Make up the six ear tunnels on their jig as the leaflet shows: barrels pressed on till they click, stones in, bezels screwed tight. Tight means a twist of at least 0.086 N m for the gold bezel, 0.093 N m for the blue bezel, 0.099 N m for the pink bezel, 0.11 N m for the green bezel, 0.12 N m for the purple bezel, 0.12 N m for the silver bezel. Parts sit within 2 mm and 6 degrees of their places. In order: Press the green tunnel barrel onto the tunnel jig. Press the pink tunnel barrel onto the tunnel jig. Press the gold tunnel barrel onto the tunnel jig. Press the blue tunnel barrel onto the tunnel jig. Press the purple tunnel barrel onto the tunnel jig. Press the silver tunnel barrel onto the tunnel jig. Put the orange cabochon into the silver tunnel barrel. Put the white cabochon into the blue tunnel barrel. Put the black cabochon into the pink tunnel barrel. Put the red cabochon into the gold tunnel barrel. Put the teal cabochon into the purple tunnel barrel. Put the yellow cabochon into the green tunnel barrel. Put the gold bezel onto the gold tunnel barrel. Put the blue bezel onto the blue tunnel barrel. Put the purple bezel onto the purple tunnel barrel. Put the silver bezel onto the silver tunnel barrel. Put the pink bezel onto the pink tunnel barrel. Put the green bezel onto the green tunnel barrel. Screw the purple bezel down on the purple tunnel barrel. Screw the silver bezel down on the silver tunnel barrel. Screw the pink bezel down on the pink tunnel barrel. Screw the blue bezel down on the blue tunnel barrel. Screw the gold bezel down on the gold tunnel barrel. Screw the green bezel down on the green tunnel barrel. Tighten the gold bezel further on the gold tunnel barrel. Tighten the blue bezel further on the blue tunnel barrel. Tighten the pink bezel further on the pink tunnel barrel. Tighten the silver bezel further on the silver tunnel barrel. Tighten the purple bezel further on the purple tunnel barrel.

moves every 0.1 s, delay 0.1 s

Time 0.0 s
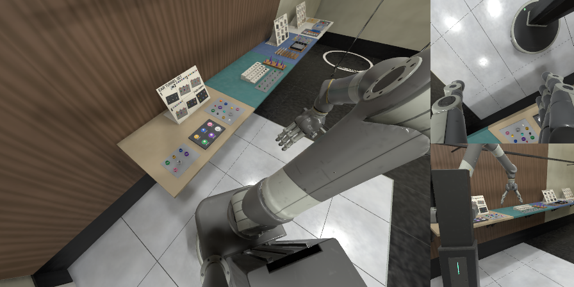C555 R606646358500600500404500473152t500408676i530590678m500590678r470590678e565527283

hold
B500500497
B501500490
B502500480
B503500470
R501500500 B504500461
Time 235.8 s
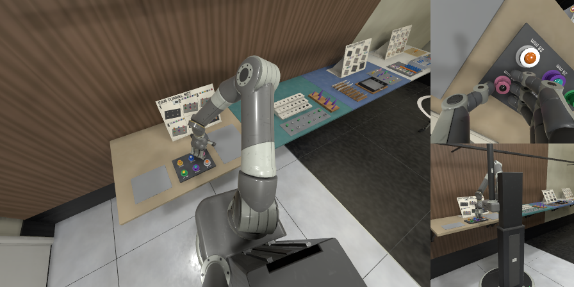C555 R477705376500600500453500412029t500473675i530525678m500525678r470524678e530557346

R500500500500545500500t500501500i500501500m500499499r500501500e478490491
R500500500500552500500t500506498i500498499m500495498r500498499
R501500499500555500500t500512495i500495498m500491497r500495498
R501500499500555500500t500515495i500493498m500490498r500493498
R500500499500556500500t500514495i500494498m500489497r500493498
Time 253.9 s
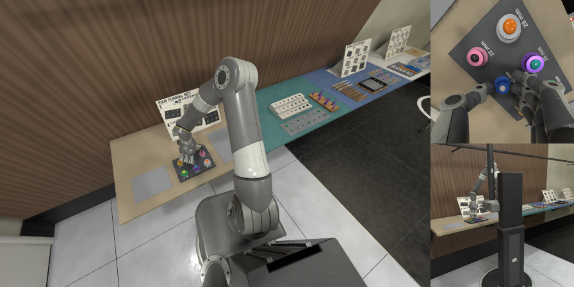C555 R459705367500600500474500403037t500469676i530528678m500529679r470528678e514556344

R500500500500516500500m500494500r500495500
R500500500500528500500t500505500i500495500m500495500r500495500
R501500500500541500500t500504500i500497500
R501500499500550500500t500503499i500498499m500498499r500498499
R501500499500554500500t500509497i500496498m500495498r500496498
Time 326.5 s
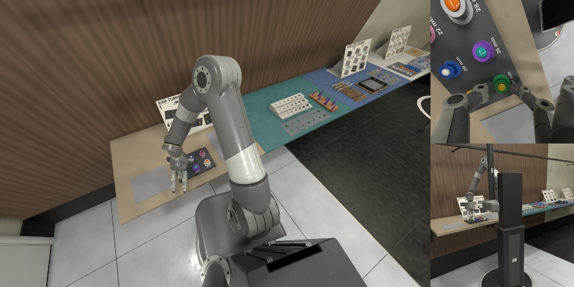C555 R451704339500600496496496400028t500472676i530622659m500523678r470624657e500550334

Rt500504499i500502498m500495499
Rt500512496i500499500m500483493r500495504
Rt500521492i500496503m500473487r500493506
Rt500523491i500493505m500469485r500493506
Ri500494505m500472488r500492506
Rt500514495i500497502m500478491r500492506
Rt500510496i500499500m500478490r500492506
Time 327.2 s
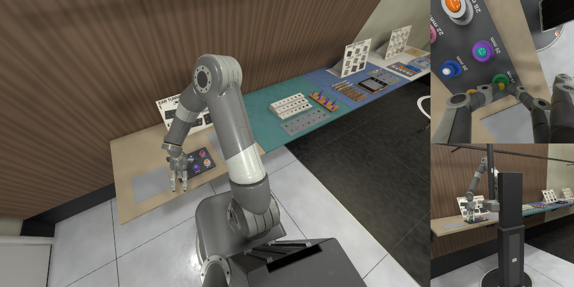C554 R450703339500600496496496400009t500482672i530611668m500515675r470617664e501550334

Rt500511496i500499500m500477489r500492505
Rt500512496i500495503m500476489r500492505
Rt500512495i500492505m500475488r500494504
Ri500492505r500493504
R501505501499501500500
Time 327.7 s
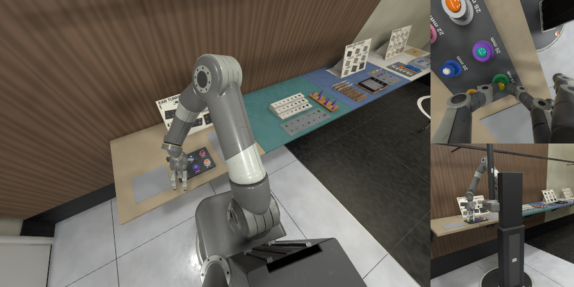C554 R450703339500600496496496400009t500482673i530606671m500515676r470605672e501549334

R501507501499503500500i500497502r500497501
R501509501500509500500i500498501r500498501
R501510501500515499500r500497501
R501511501499524499500
R501512501499532500500
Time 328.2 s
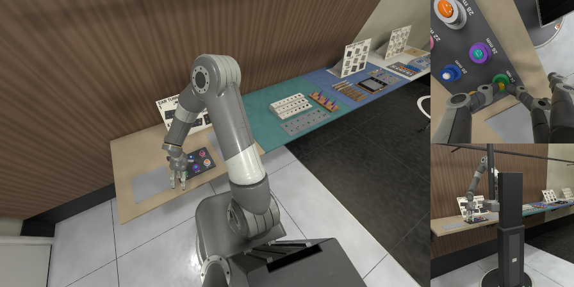C554 R450703340499600497484497401010t500483672i530600675m500516676r470599675e499549333

R501512501499539500500i500499500r500497501
R501512500499544499500
R502512500499544499500
R502512500499542500500i500497501
R502511500499533500500
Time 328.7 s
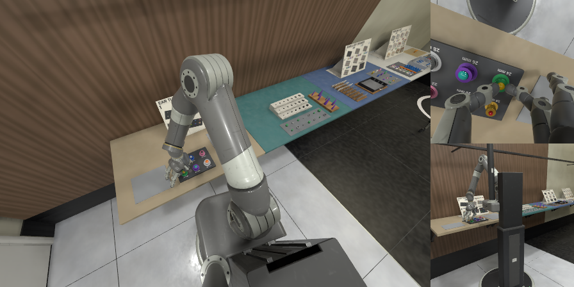C554 R450703340497600498422497437010t500482672i530599675m500516675r470595676e493546327

R502511500499522500500
R502511499499512500500i500498501
R502511499499505500500
hold
hold
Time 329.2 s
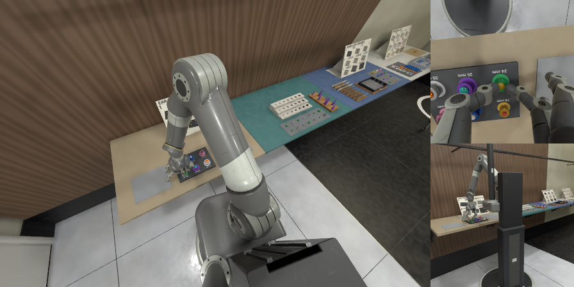C554 R450703340496600500405496469010t500482672i530595676m500515675r470595676e490545323

R502509499t500511497i500502499m500477490r500502499
R502507499t500503500i500513493m500489496r500513493
R502506499t500492503i500524485m500506501r500523487
R503504499t500487504i500522486m500513503r500527482
R502501499t500485504i500516489m500515503r500517487
